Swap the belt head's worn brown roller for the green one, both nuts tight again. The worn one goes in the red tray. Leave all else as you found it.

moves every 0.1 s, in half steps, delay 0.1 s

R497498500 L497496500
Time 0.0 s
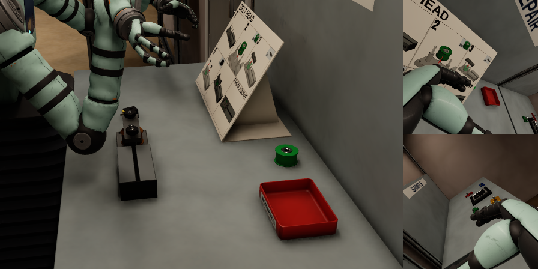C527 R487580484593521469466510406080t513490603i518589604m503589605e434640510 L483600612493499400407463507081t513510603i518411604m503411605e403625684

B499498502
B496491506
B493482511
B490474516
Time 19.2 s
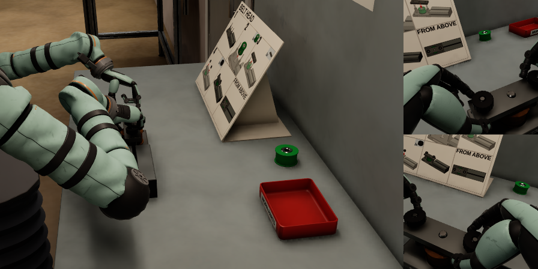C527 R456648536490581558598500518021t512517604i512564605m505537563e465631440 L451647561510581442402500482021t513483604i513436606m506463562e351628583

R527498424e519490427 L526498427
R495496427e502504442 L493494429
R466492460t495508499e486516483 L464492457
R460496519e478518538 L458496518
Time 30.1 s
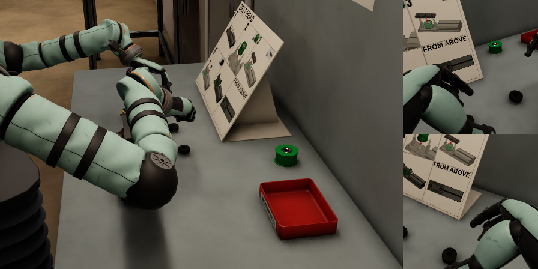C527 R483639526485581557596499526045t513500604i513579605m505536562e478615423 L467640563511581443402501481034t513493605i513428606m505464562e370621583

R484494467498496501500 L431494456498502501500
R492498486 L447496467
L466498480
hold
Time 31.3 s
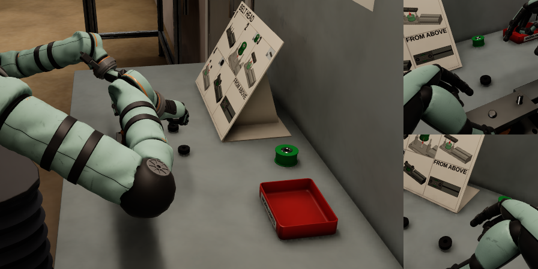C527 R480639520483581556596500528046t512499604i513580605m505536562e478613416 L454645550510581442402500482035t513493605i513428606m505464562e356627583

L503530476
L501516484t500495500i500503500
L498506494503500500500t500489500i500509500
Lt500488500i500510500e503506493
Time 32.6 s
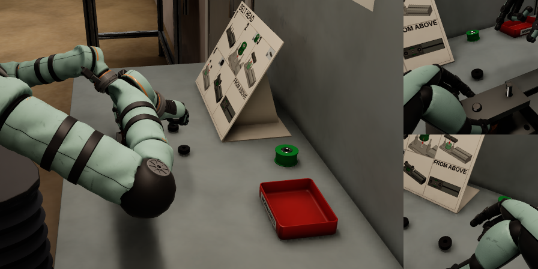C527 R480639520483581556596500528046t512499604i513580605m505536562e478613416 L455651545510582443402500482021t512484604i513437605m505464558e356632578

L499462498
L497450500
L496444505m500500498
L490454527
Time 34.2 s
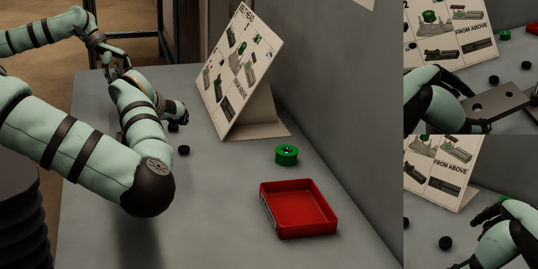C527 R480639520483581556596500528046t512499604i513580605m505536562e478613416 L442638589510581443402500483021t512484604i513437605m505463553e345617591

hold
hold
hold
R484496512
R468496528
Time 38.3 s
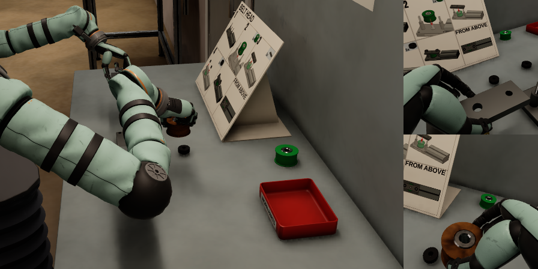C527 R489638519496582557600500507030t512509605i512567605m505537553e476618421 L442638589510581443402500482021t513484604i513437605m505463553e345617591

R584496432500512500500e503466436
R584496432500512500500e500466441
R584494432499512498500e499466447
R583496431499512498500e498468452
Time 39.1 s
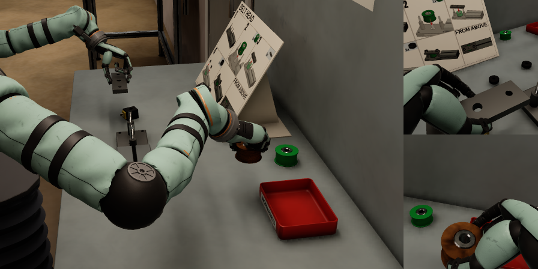C527 R527638489506582557600500490030t512509605i512567605m505537553e476604397 L442638589510581443402500482021t513484604i513437605m505463553e345617591

R583498433499510498500
R576514438499512498500
R563532447500510500500
R538544468499506498500e499514508 Lt502474492
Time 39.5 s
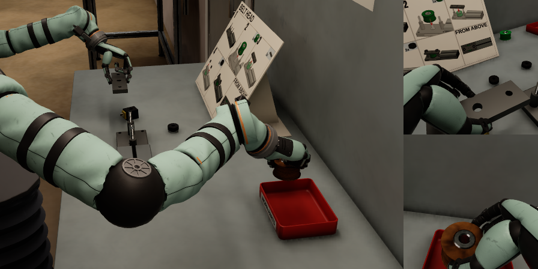C527 R545641476510582556598500483030t511509605i513567605m505538553e475600393 L442638589510582443402500482021t513484604i513437605m505463553e345617591

R512546486
R498528497
hold
hold
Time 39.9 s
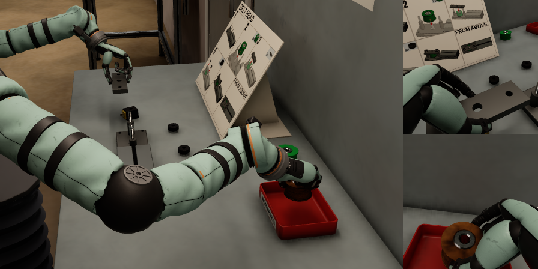C527 R549649473511582556598500481030t511509604i514567605m505538553e474603394 L442638588510582443402500482021t513484604i513437605m505463553e345617591

Rt504526495
hold
hold
R499512498
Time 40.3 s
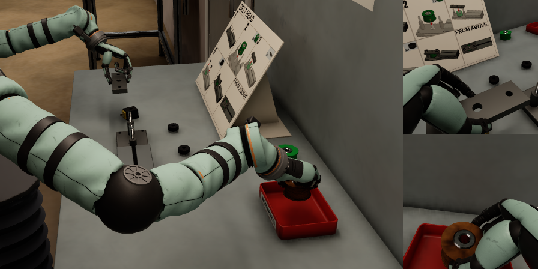C527 R548649473511582555598499481030t511509605i514567605m505538553e474603394 L442638589510582443402500482021t513484604i513437605m505463553e345617591

R500530497
R499538498
R497540500
R498532497
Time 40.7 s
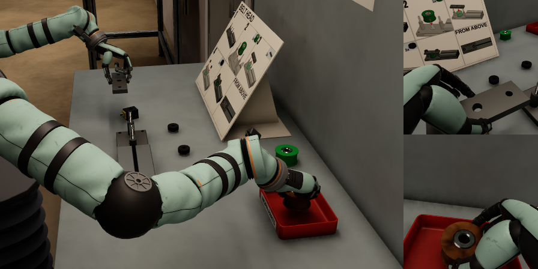C527 R549656473511582556598500481030t512509605i514567605m505538553e474607396 L442638589510582443402500482021t513484604i513437605m505463553e345617591

R496518498
R497506500
R497498500t505526495
hold
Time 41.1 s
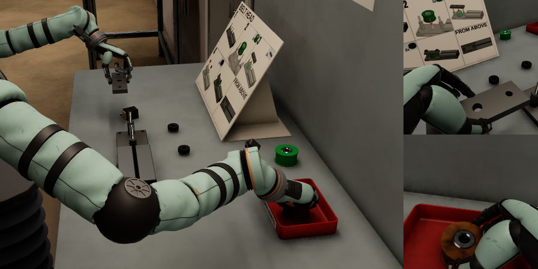C527 R549661472511582555598500481030t512509605i514567605m505538553e473610397 L442638589510582443402500482021t513484604i513437605m505463553e345617591

hold
hold
hold
R497496500503500500500t500514498i500487498
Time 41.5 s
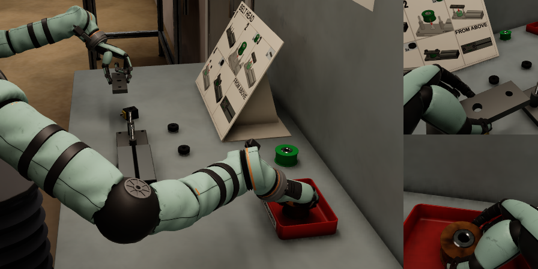C527 R549661472511582555598499481030t514509605i513567605m505538553e473610397 L442638589510582443402500482021t513484604i513437605m505463553e345617591

Rt499500500i500499500
Rt500499500i500501500
Rt500499500i501502500
Rt501499500i501502500
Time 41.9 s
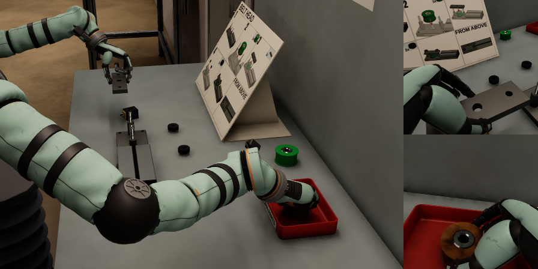C527 R549661473511582556598500481034t513507605i513568605m505538553e473610397 L442638589510582443402500482021t513484604i513437605m505463553e345617591

Rt501498500i501502500
R499494498t500492500i500508500m500499504
R499490498t500490499i500510500m500498506
R498476501t499493500i499508500m500498506
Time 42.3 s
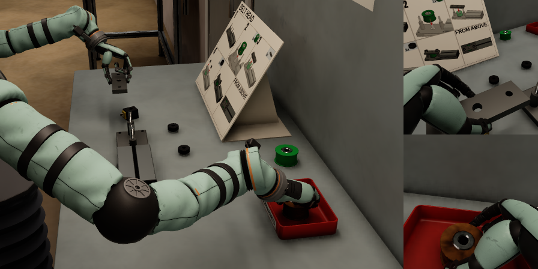C527 R549660472511582556598500481040t514503605i514574605m505537554e473610397 L442638589510581443402500482021t513484604i513437605m505463553e345617591

R499462508500502500500t499498500m500500506
R496456532500506500500
R494456563499508498500
R495466585499508498500m500500502e523510567
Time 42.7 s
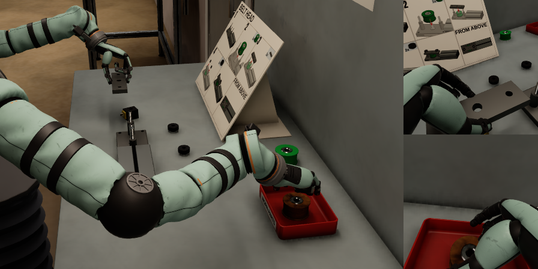C527 R549653478513582556598500478047t513498605i513580605m505537561e474608398 L442638588510582443402500482021t513484604i513437605m505463553e345617591

R493480593500506500500
R493488596500506500500
R493488596500506500500
R493488596500506500500
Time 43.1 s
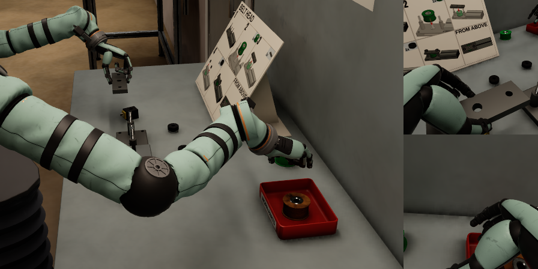C527 R548649498515582555596500473047t513499605i513580605m505537563e478611414 L442639589510582443402500482021t513484604i513437605m505463553e345617591

R494490591500506500500
R494490571
R495492548500504497500
R496494525
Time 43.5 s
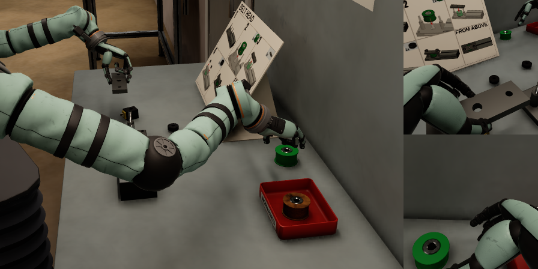C527 R547648516517582554595500470047t513499605i513580605m505537563e479613433 L442639589510581443402500482021t513484604i513437605m505463553e345617591

hold
R498496497500500500500
R499496496
R502500499
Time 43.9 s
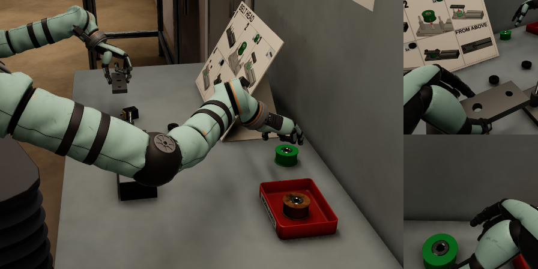C527 R547648518518582554595500469047t513499605i513580605m505537563e479613437 L442638589510581443402500482021t513484604i513437605m505463553e345617591

R506516508
R513534518
R514546527
R512550531
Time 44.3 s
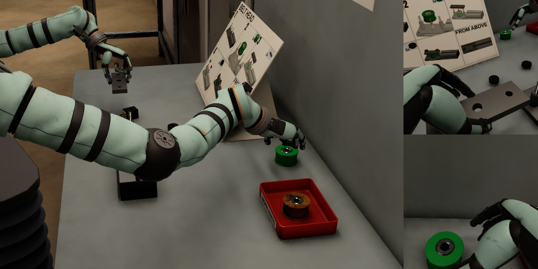C527 R549653521518582554595500469047t513499605i513580605m505537563e478613441 L442638589510582443402500482021t513484604i513437605m505463553e345617591

R509540526
R504528519t500502500i500497500
R501512509t500508500i500492500
R498500501502500499500t500511500i500488500
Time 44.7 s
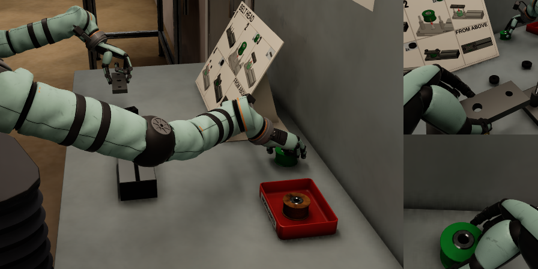C527 R551662527518582554595500469045t513500605i513578605m505537562e475613452 L442639589510581443402500482021t513484604i513437605m505463553e345617591

Rt500511500i500488500
R499498496500500500500t500510500i500489500
Rt500498500i500499500
R498498497t501507500i501491499m500500499
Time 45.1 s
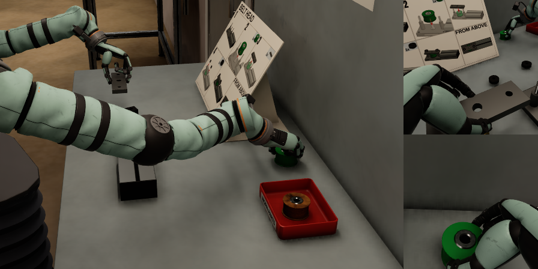C527 R551662527518582554595499469031t513508605i513568606m505537562e475613453 L442638589510581443402500482021t513484604i513437605m505463553e345617591

Rt501517498i502482497m500500497
Rt501525496i502476495
R498494497m500500497
R498476497500498500500t501526495i502474494m500500497e510488493
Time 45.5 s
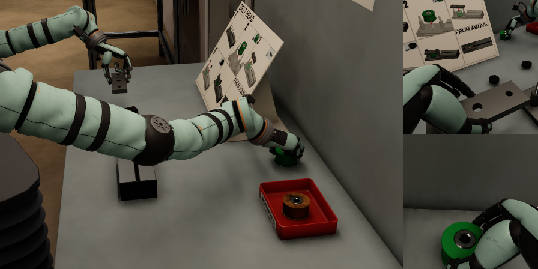C527 R551662527518582554595499469030t513509605i513567605m505537560e475613453 L442638589510581443402500482021t513484604i513437605m505463553e345617591

R498454497500494500500
R494426499501490502500m500500497
R486408500501486502500t502525495
R465408503500482500500
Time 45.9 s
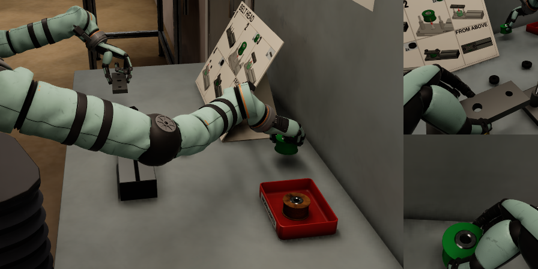C527 R551651527515582555597500474030t512510605i511567605m505537557e478610448 L442639589510581443402500482021t513484604i513437605m505463553e345617591

R441420508500480500500i504474494m500500498
R421446513500482500500e506500467
R407470515501482502500e500508473
R402486514501484502500m500501498e495518479
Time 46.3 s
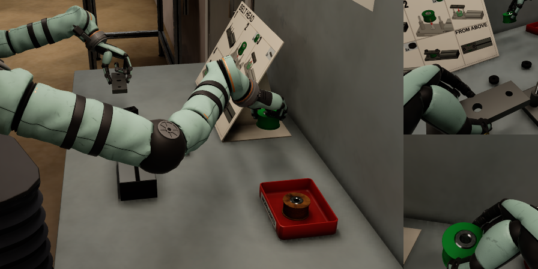C527 R537637530508582556599499487029t512510605i512567605m505537554e481608440 L442638589510581443402500482021t513484604i513437605m505463553e345617591

R400494515500484500500e491522487
R398498516500484500500e488522494
R398496516501484502500e489520498
R398496516501486502500e489520505
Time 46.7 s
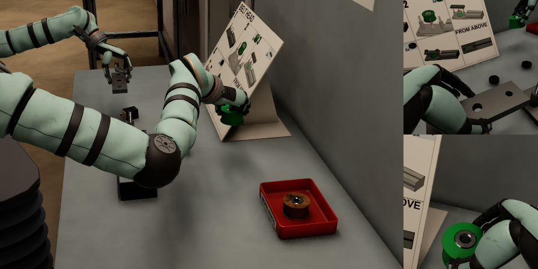C527 R515637533502582557600499499030t512510605i512567605m505538553e479613435 L442638589510581443402500482021t513484604i513437605m505463553e345617591

R400498518500486503500
R400496518498484501500
R398496516500484500500
R398496516501486502500
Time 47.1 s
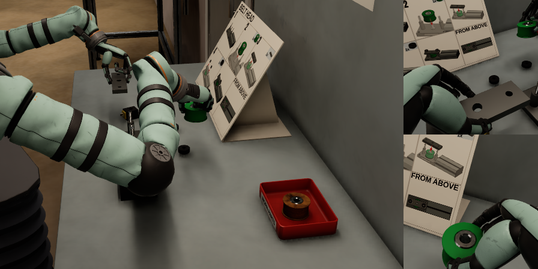C527 R493637537495582556600499510030t512510605i512567605m505538553e476618437 L442638589510581443402500482021t513484604i513437605m505463553e345617591

R398498516501486502500
R400498515500484500500e483516527
R401498517500484500500e482514530
R406502516500486500500e476518532
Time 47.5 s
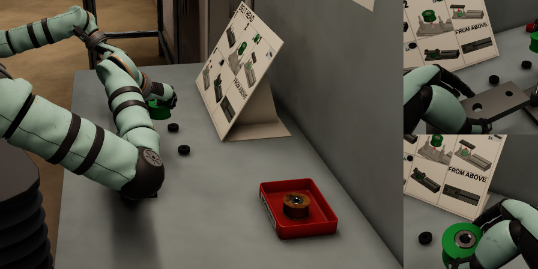C527 R471637541489582556598499521030t512510605i512567605m505538553e472623442 L442638589510581443402500482021t513484604i513437605m505463553e345617591

R413512513500486503500e475520527
R443526506e481518511
R476534500500496500500e489514498
R493520497e497506495
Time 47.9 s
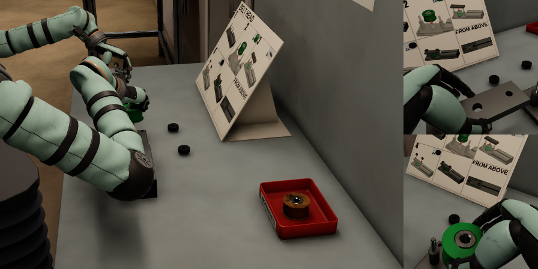C527 R456642544484582555596500528030t512510605i512567605m505538553e466627447 L442639589510581443402500482021t513484604i513437605m505463553e345617591

R499504496e500500497
hold
hold
hold
hold
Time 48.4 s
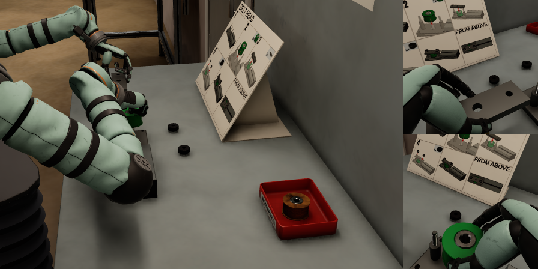C527 R455644544484582554596500529030t512510605i512567605m505538553e466628446 L442639589510581443402500482021t513484604i513437605m505463553e345617591

hold
hold
R501496494
Rt501525495
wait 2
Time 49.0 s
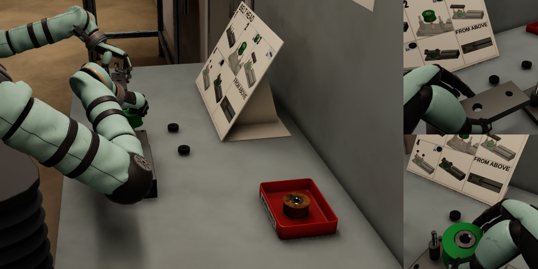C527 R456644544484582554596500529030t512510605i512567605m505538553e466628446 L442639589510581443402500482021t513484604i513437605m505463553e345617591

R499494498
R498494501
R497496502
R497500502
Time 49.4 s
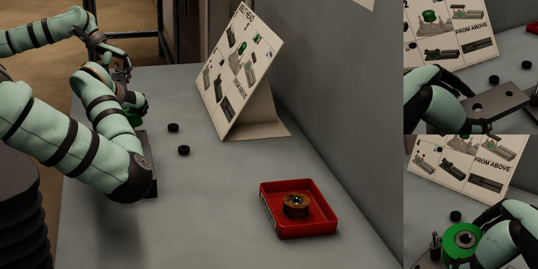C527 R456644544484582554596500529030t511510604i512567605m505538553e466628446 L442639589510581443402500482021t513484604i513437605m505463553e345617591

R497502500
R498504497
R499506496
R500506497
